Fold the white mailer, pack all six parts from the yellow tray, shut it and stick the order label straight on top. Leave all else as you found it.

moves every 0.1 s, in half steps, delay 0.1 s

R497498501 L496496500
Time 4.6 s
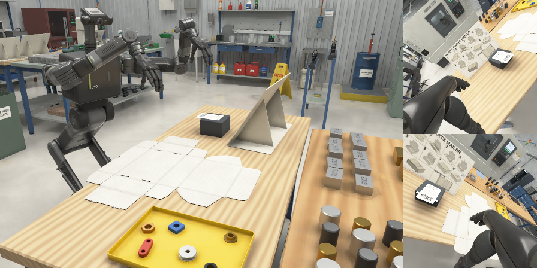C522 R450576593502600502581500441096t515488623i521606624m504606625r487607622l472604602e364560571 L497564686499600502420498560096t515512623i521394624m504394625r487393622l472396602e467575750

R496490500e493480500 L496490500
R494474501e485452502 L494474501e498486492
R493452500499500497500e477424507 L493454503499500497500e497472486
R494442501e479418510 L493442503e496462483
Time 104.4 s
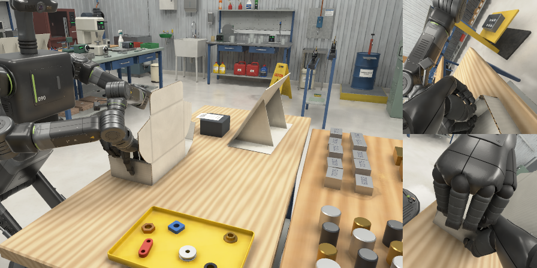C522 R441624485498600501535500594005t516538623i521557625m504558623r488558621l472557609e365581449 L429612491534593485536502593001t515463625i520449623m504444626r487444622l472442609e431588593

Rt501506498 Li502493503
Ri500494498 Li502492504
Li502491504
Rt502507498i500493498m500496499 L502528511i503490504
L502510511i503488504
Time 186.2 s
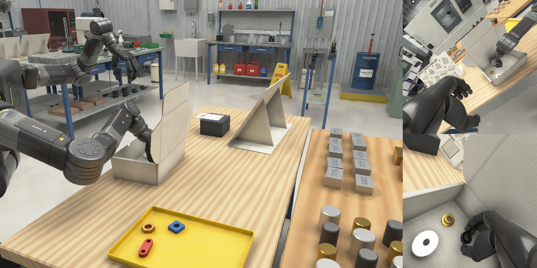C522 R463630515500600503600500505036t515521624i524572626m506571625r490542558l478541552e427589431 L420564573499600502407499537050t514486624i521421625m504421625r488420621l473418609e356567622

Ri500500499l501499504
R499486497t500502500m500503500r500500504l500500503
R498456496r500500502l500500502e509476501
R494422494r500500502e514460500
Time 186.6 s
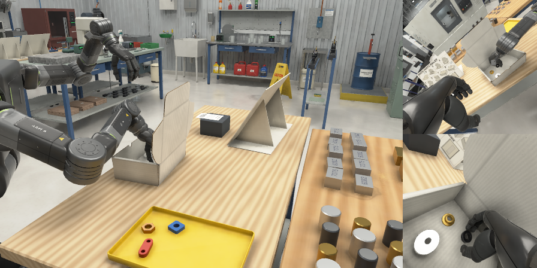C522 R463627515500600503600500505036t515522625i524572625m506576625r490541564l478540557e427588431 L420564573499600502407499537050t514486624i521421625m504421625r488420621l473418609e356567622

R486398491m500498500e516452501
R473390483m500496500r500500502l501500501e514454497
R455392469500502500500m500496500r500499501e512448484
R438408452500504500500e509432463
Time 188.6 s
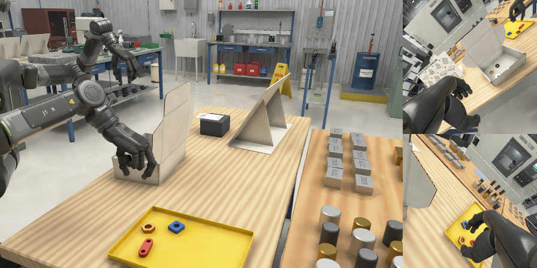C522 R462599430500600503599501489035t515522624i524572625m506572625r490540566l479539560e385558369 L420563573499600502407499537050t514486624i521421625m504421625r488420621l473418609e356567622

R533536388499506497500
R531546394499506497500
R529562409
R521566433500504500500
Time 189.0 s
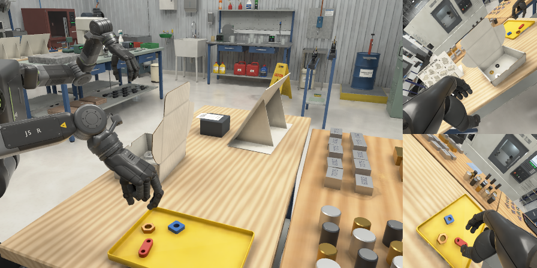C522 R469609410500600503599500485035t515522624i524572625m506572625r490540566l479539560e377557366 L420563573499600502407499537050t514486624i521421625m504421625r488420621l473418609e356567622

R511542464
hold
hold
R498496503
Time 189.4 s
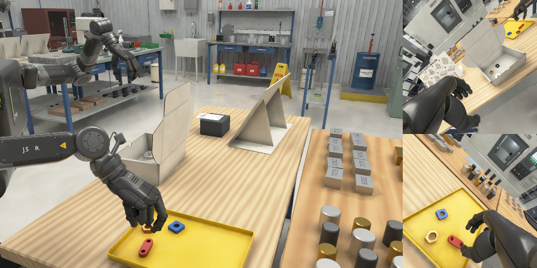C522 R471614405500600503599500484035t515522624i524572625m506572625r490540566l479539560e377557366 L420563573499600502407499537050t514486624i521421625m504421625r488420621l473418609e356567622

R499500502
R500530500
R499566502
R498580503
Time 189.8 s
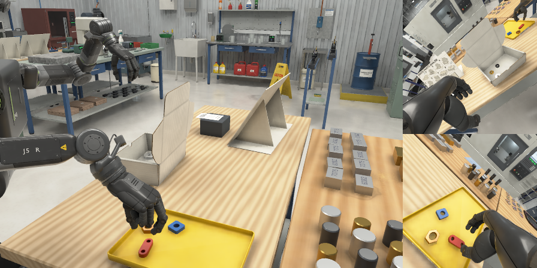C522 R471620405500600503599500484035t515522624i524572625m506572625r490540566l479539560e377557367 L420563573499600502407499537050t514486624i521421625m504421625r488420621l473418609e356567622

R498568503
R499540502
R499516502
R499500502
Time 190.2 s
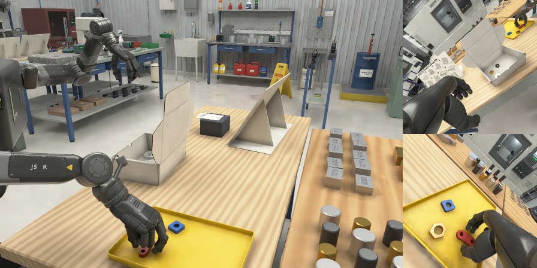C522 R471630405500600503599500484035t515522624i524572625m506572625r490540566l479539560e379558367 L420563573499600502407498537050t514486624i521421625m504421625r488420621l473418609e356567622

Rt500502500i500499500m500498500
Rt500505500i500496500m500495500
Rt500505500
Rt500505500i500496500m500495500
Rt500504500i500496500m500495500
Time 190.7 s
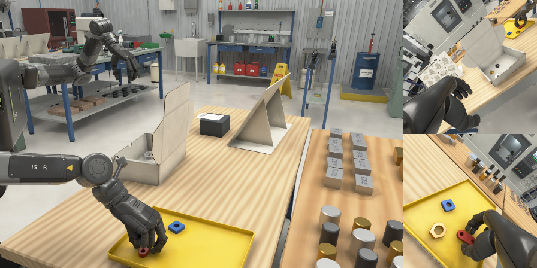C522 R471630405500600503599500484026t515526624i524568625m506567625r490540566l479539560e379558367 L420563573499600502407498537050t514486624i521421625m504421625r488420621l473418609e356567622

Rt500504500i500496500m500495500
Rt500504500i500496500m500495500
Rt499500500i500496501m501500500
Rt499501499i499500500m500499499
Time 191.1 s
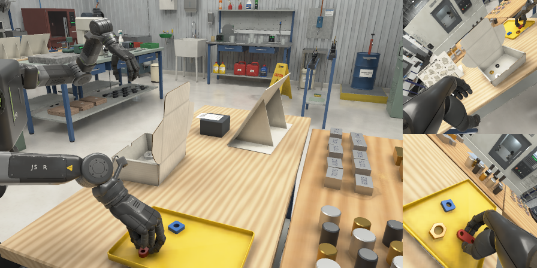C522 R471630405500600503599500484019t516529625i524564625m506563626r490540566l479539560e379558367 L420563573499600502407498537050t514486624i521421625m504421625r488420621l473418609e356567622

Rt500508498i499499499m500496498l500501499
Rt501514496i499497498m499493497r500500497l501501498
Rt502518495i499493498m499492497l501500497
Rt502516495m500491497r500500497l501500497
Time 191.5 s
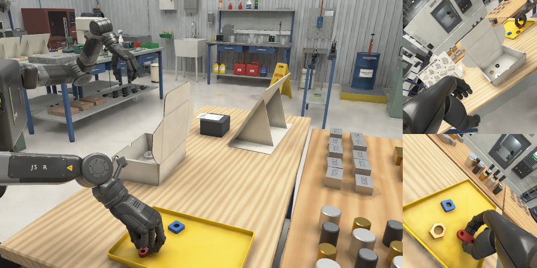C522 R471630405500600503599500484018t515531624i523564625m506563625r490540564l479540558e379558367 L420563573499600502407498537050t514486624i521421625m504421625r488420621l473418609e356567622

Rm500491497r500500497
R499488502t501515496r500500497l500500498
R499468502r500500497l500500498
R497442508
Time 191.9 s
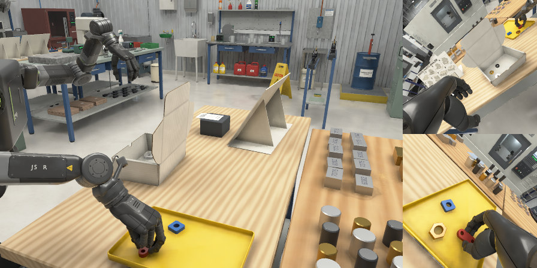C522 R471629405500600503599500484017t516531624i523564625m506562625r490540561l479539555e379558367 L420564573499600502407498537050t514486624i521421625m504421625r488420621l473418609e356567622

R493418519r500501497l500501498
R485408538
R477414563
R468430584500498500500r500501499l500501498
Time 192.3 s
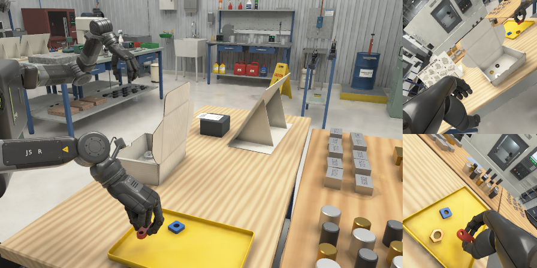C522 R469614409501600503599500484017t516531624i523564625m506562625r490541558l479540553e377557367 L420563573499600502407498537050t514486624i521421625m504421625r488420621l473418609e356567622

R464454602
R461470610
R461478615499498502500r499501499
R461480615499496502500e567508528
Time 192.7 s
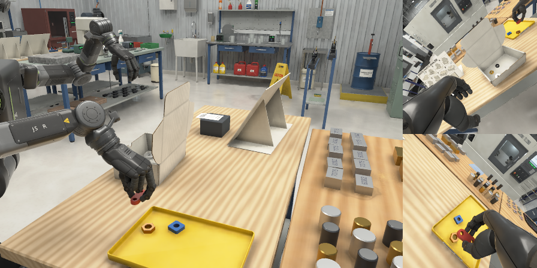C522 R462605429501600503599500485017t516531624i523564625m506562625r490541557l478541551e385558369 L420564573499600502407498537050t514486624i521421625m504421625r488420621l473418609e356567622

R462482616e575502535
R462482616500498500500
R463486614500498500500
R467488616
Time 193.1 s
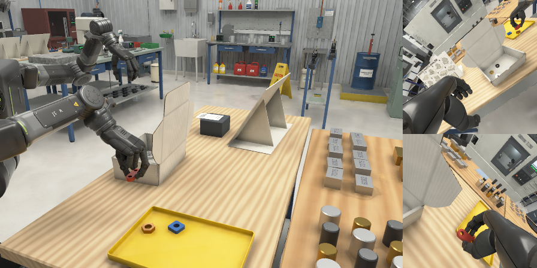C522 R454602451501600503599500487017t516531624i523564625m506562625r490542556l478541551e401559378 L420564573499600502407498537050t514486624i521421625m504421625r488420621l473418609e356567622

R473492618500498500500
R481494620500496500500e594500598
R490498621
R496502618
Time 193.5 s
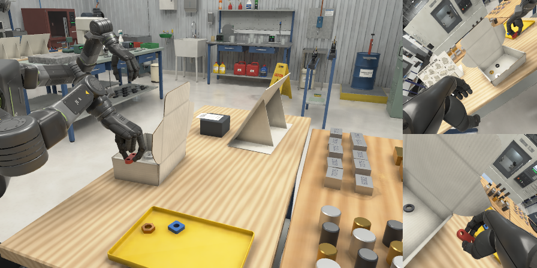C522 R449601474501600503599499489017t516531624i523564625m506562625r490542556l478541551e419560397 L420564573499600502407498537050t514486624i521421625m504421625r488420621l473418609e356567622

R502506617502498501500
R506512617
R508518614500496500500e543506615
R507532609e533510609
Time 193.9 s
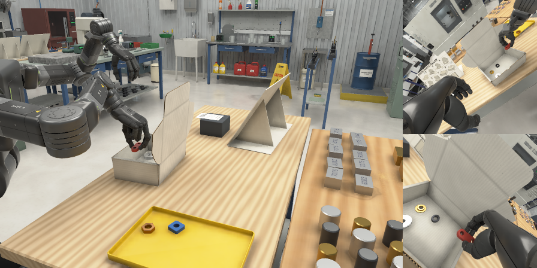C522 R450603498500600503599500490017t516531624i523564625m506562625r490542556l478541551e430562420 L420564573499600502407498537050t514486624i521421625m504421625r488420621l473418609e356567622

R506552596e521522594
R504576576e511540573
R503590547e502548546
R501594522t500515496r500501499l500501500e497550524
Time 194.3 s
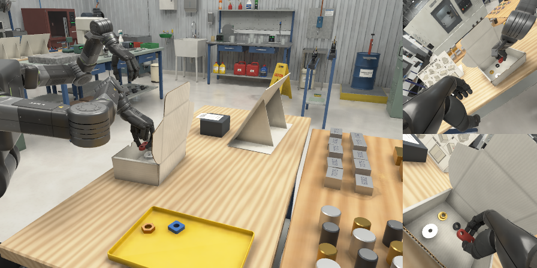C522 R451615516500600502600500491017t516531624i523563625m506562625r490542556l478541551e433568435 L420564573499600502407499537050t514486624i521421625m504421625r488420621l473418609e356567622

R500582504e494544506
R498558499t500509498i500496499m500495498e496530500
R497528498t500502500i500499500m500499500r500499500l500499500
R497510498t500499500i500501500m500501500
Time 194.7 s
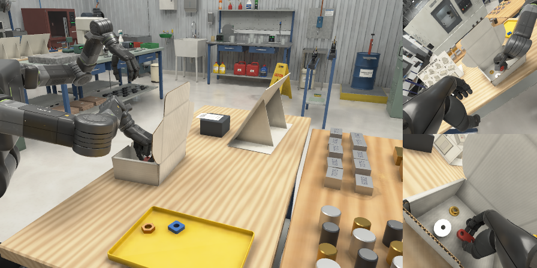C522 R451629517500600502600500491018t515530625i524563625m507562626r490543556l478542551e432574437 L420564573499600502407499537050t514486624i521421625m504421625r488420621l473418609e356567622

Ri500502500m500502500
R499498497t500499500i500503500m500502500
Rt500498500i500503500m500502500
Rt500494500i500506500m500507500r500500503l501499502
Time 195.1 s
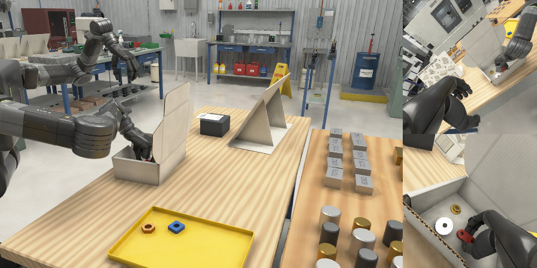C522 R451630517500600503600500491022t515528625i524566625m507565626r490542556l478541551e432574436 L420564573499600502407499537050t514486624i521421625m504421625r488420621l473418609e356567622

Rt500494499i500504500r500499504l501498505
Rm500504499r500499507l501500504
Rt500499500l500500503
R499484497r500500504l500500502
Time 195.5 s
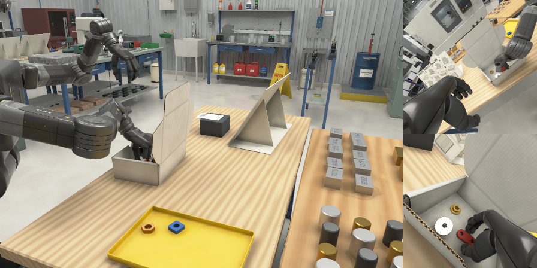C522 R451630517500600503600500491033t515523624i524571625m507571625r490540562l478540555e432574436 L420564573499600502407499537050t514486624i521421625m504421625r488420621l473418609e356567622

R499454497r500500502
R498422492r500500502l500500502
R498400477r500500502
R498398451500494500500l501500502e498444454
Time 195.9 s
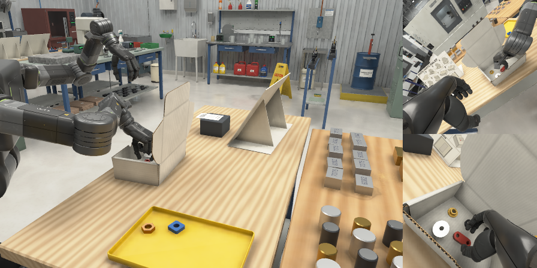C522 R451620517500600503600500491033t515523625i524571625m507571625r490540565l478540557e433569435 L420564573499600502407499537050t514486624i521421625m504421625r488420621l473418609e356567622

R495412421500484500500
R494438394500474500500
R494468378500470500500l500499501
R494488371500470500500
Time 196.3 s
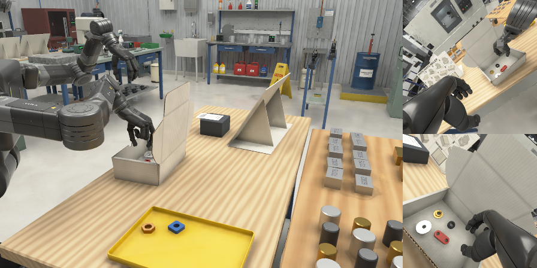C522 R450605501500600503600499503033t515523625i524571625m507571625r490540566l479540559e428562413 L420564573499600502407499537050t514486624i521421625m504421625r488420621l473418609e356567622

R495498369499472502500
R496500372499474502500e396490361
R498498373500474500500e381486370
R504498375500472500500t500496500i500504500m500504501e373486386
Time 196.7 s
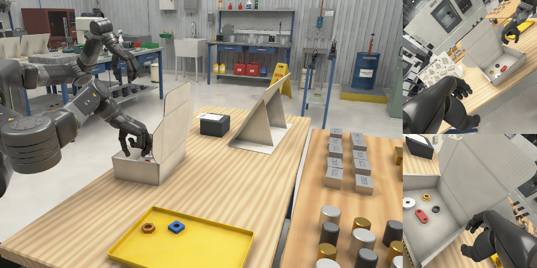C522 R449605476499600502598500522033t515523625i524571625m507571625r490540566l478539560e408560385 L420564573499600502407499537050t514486624i521421625m504421625r488420621l473418609e356567622

R513498375500472500500t500491500i500509500m500509501
R523500377500472500500m500508500
R534502382500472500500i500505500
R544504386500472500500
